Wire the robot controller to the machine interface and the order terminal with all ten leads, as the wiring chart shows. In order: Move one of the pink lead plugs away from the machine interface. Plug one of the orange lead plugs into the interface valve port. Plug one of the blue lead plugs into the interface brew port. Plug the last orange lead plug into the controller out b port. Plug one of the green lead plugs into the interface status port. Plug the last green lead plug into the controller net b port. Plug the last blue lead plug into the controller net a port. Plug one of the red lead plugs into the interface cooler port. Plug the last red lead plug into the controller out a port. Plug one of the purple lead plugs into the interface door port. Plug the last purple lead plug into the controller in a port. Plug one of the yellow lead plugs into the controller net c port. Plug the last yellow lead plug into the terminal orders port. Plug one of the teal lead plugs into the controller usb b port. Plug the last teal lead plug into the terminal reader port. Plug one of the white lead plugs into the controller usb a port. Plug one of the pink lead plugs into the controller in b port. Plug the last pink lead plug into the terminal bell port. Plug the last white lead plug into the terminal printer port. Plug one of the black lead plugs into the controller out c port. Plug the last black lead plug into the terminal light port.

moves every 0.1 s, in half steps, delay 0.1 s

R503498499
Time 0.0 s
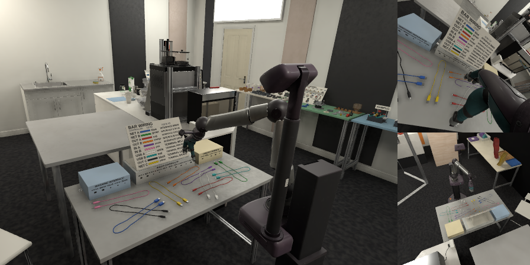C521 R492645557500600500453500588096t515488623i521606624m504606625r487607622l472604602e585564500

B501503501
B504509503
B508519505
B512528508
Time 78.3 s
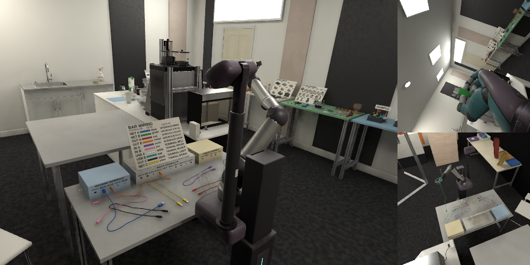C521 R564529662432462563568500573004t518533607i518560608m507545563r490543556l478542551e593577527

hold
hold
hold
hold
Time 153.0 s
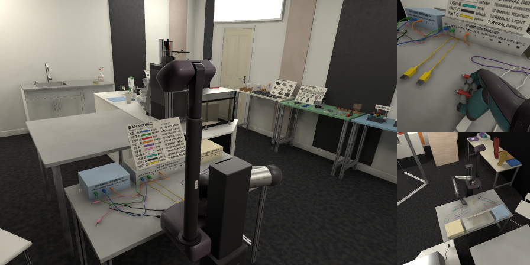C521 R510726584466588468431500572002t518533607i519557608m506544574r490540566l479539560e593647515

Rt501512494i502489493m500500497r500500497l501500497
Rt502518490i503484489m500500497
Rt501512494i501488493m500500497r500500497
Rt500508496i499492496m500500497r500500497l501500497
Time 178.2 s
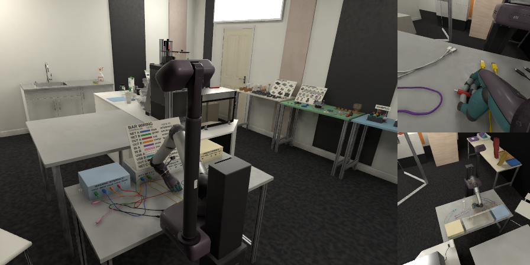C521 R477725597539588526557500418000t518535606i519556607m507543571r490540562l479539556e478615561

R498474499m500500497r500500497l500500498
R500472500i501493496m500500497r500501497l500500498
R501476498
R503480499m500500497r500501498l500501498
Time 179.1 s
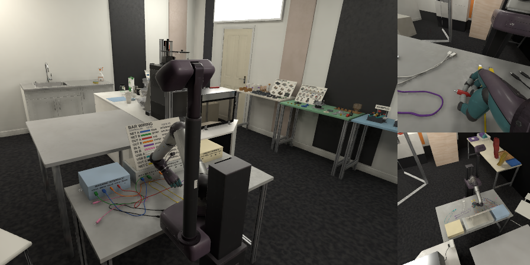C521 R477719597539588526557500418000t517535606i519556608m507544564r490542557l478541551e479611559

R492496498503494497500t501508496m500501499r499501499
R482492501507486494500
R469488501511474490500
R461484504513462491500
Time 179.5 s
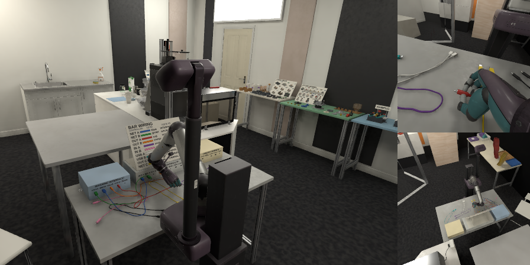C521 R474718598539586532563501423001t518535606i519556608m507545563r490542556l478542551e476611557

R455482506513450491500
R454482509513440495500
R456484510510434498500
R457484511508432502500
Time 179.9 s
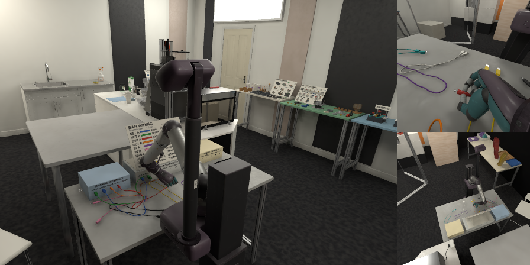C521 R465715600528582551586503449001t518535606i519556608m507545563r490542556l478542551e469606551

R460486510505432504500
R461486508502430505500
R463486509499430506500e505456465
R462486511497430505500
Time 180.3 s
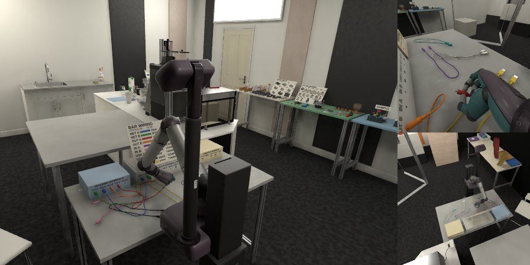C521 R457712603501581558599506490001t518535606i519556608m507545563r490542556l478542551e469598545

R461490513497432505500t502510494i502491494
R461492513496432505500t502512493i503489493
R461496517494432504500t502514492i503488492
R461496526492436503500t501515491i503486491
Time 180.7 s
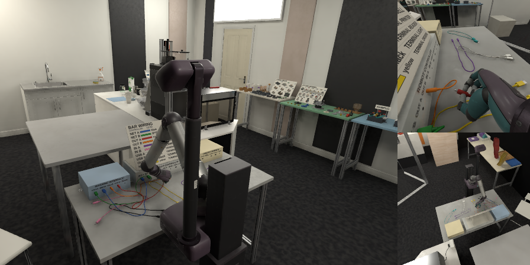C521 R448711605475582551595509531000t518535606i519556608m507545563r490542556l478542551e472592541

R461506537486446498500t502516490i504485490
R462514544481458493500
R467520542482472492500t501515492i503486491r500501499
R477518531484484492500t501515491
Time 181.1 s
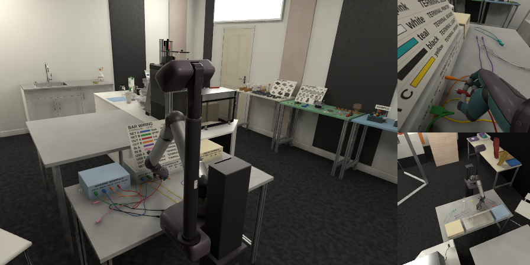C521 R440713611466588534582511556000t518535606i519556608m507545563r490543556l478542551e476594545

R488512516t500511494i502489493
R497504507t500507497i501493496m500500499
hold
hold
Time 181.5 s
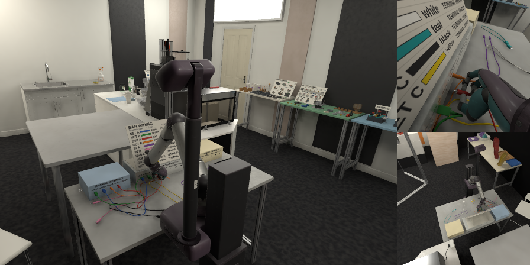C521 R439715613467590529581512558001t517535606i519556608m507545562r490543556l478542551e476596547

Rt502507496m500500501
hold
hold
hold
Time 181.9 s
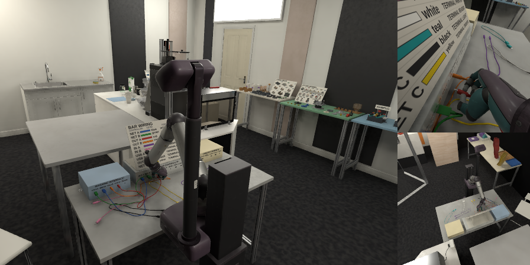C521 R439715613466590529581512558001t518535606i519556608m507545563r490543556l478542551e476596547

R496500505495498496500
R491500509493496492500
R487502514491494491500
R488500512492496494500
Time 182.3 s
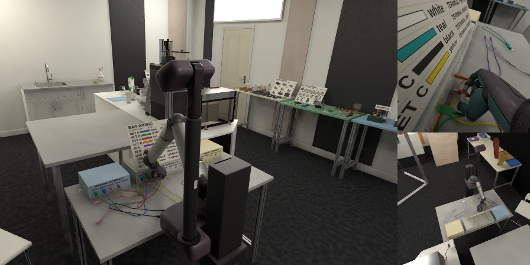C521 R437716615469592525580511559001t518535606i519556608m507545563r490543556l478542551e476598549

R488500512
R490498511
R493500510
R494500508
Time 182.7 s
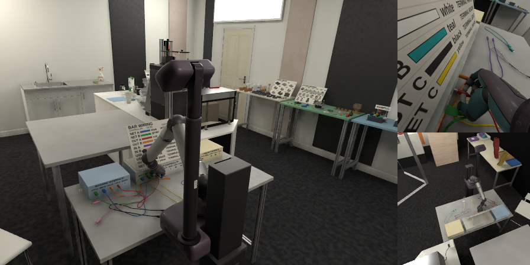C521 R435716617470593523580511559001t518535606i519556608m507545563r490543556l478542551e477600550

R496500505
Rt501509496i502491495
R498500504t501511495i502490494
Rt501512494i502488493
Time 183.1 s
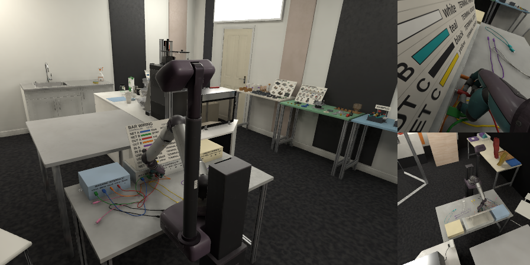C521 R435716617470593523580511559001t518535606i519556608m507545563r490543556l478542551e476600551

R499500502t502514493i503487492
Rt502516491i503485490
Ri501484489
Rt503516491
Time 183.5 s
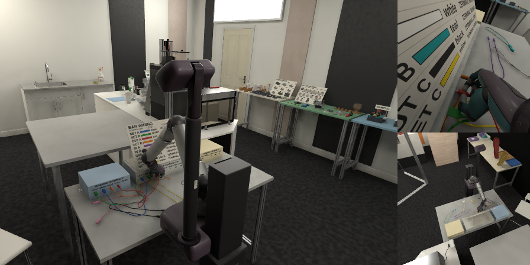C521 R434716617470593523580511559000t517535606i519556608m507545563r490543556l478542551e476600551

Rt503519489i504482487
R497496503501502498500t504522486i505479484
R494496504501504498500t504523485i505479483
R491496505500508500500t504524485i505478483
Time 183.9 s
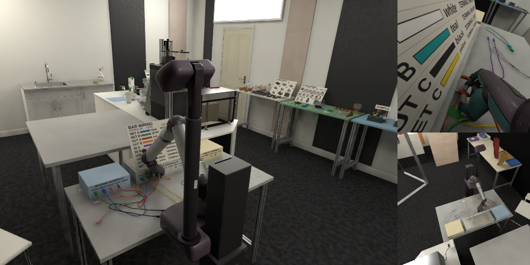C521 R434716617471593523580510559000t517536606i519556608m507545563r490543556l478542551e476601551

R490496507502508501500
R489496510
R490496513
R490496511i506477481
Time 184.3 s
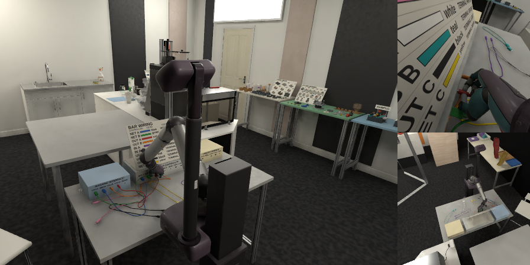C521 R433716618472593525582510556000t516536606i518556609m507545563r490543556l478542551e475602551

hold
hold
R503494495t504518489i504481487
R509486485t501506497i501493496
R520470472t500499500i500501500
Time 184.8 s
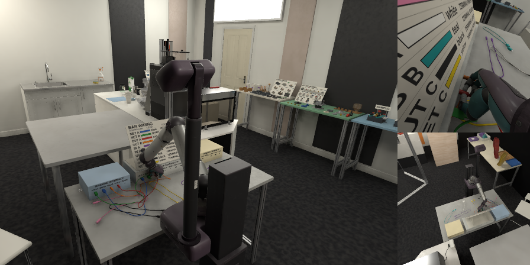C521 R433715618472593525582510556000t517536606i518556609m507545563r490543556l478542551e475601551

R532452460t499497500i500503500
R547442442t499495500i500505499
R557442434t500495500i499506499m500499505r500498504l500499504
R562452427m500498507l500499503
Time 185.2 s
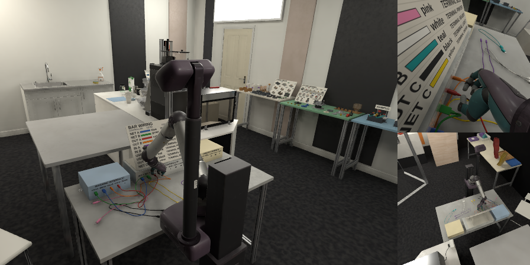C521 R440706609472593525582510556007t516532606i518562608m507545564r490543556l478541552e481590544

R563458426t501499500m500498507r500498507l501498506
R556466431m499500506r500500504l500499503
R547472442m499500505r500500504l500500503
R535480457r500500502l500500502
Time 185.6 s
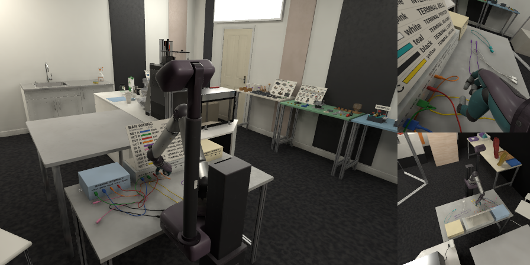C521 R450700597472593525582510556008t517531606i518564608m506543572r490541563l478540557e487580535

R526484468i500499500r500500502
Ri500499500r500500502
Rl501500501
R503498497r500499501
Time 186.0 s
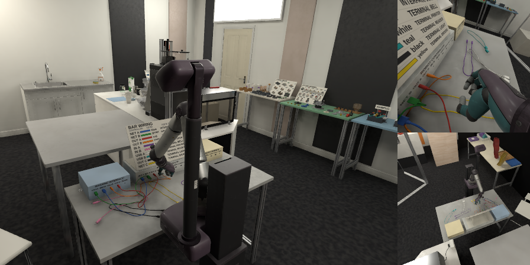C521 R454698593472593525582510556008t517531606i518564608m506543574r490541565l479539559e489577531

Rr500499501
hold
B500499500
B500492500
B500478500
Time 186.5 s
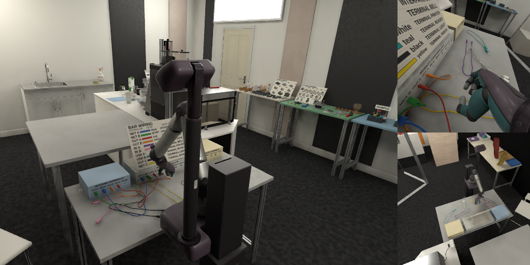C521 R454698593472593525582510556008t517531606i518564608m506543574r490540566l479539559e490577532

R505500503 B499463500
B499451500
B499444500
B499442501
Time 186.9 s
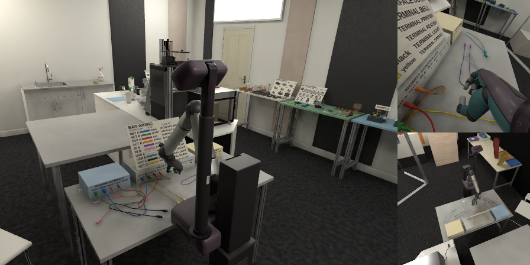C521 R470698606472593525582510556008t517531606i518564608m506543574r490540566l479539559e505577544

B499445501
B499451500
B499462500
B499476500
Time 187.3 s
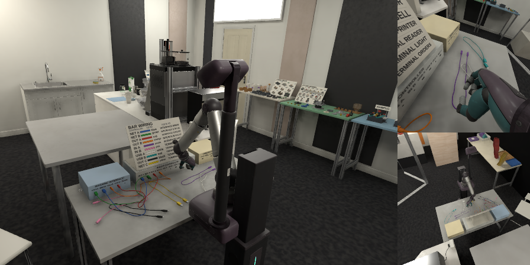C521 R487698619472593525582510556008t517531606i518564608m506543574r490540566l479539559e522577557

hold
hold
hold
hold
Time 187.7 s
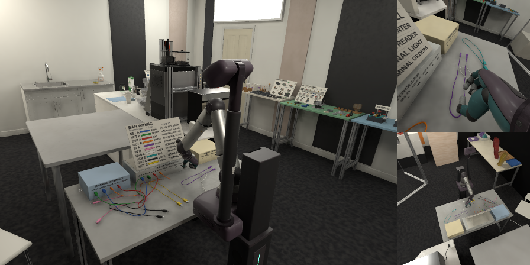C521 R488698619472593525582510556008t517531606i518564608m506543574r490540566l479539559e524577558

hold
hold
hold
hold
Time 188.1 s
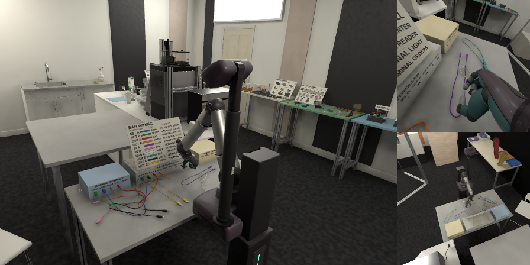C521 R488698620472593525582510556008t517531606i518564608m506543574r490540566l479539559e524577558

R512500512
R523502526500502500500
R544502549500508500500
R560502565502514501500
R573504585504524500500
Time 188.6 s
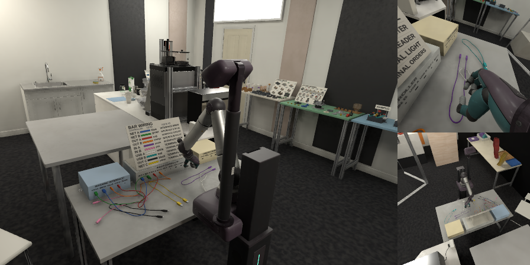C521 R493698626473593526584510554008t517531606i518564608m506543574r490540566l479539559e526578561

R579508596505534498500
R581512601508550497500
R579516596509560495500
R571526586509568495500
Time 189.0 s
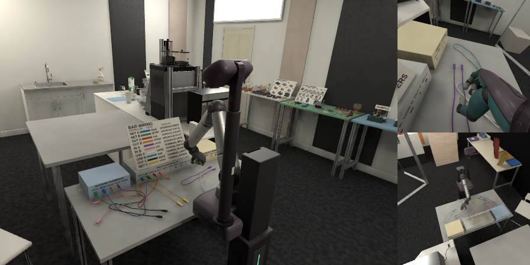C521 R507700643481592534594508533008t517531606i518564608m506543574r490540566l479539559e526586570

R561536577510570493500
R554546565510572493500
R550548554508570493500
R540548543506562492500
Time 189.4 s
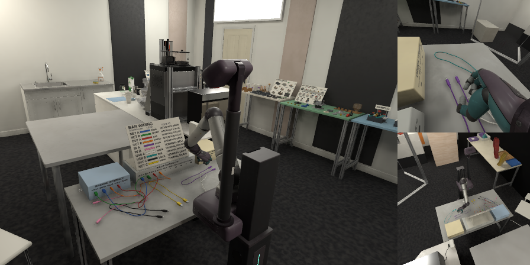C521 R519707658501590543599503490008t517531606i518564608m506543574r490540566l479539559e522601583

R531544534505552494500
R518536524504540495500
R513528515503528495500
R506516505502516496500
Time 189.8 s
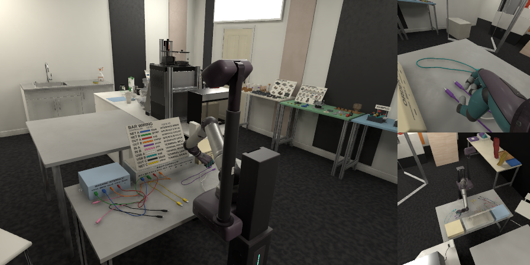C521 R524714664518589542592500460008t517531606i518564608m506543574r490540566l479539559e519615590

hold
hold
hold
R506502511
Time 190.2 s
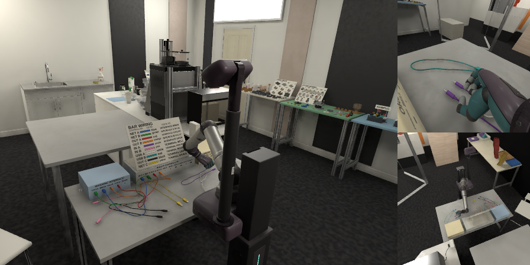C521 R525716664522588542589499455008t517531606i518564608m506543574r490540566l479539559e519617591

R512506526
R521514541500502500500
R525522547
R518532537
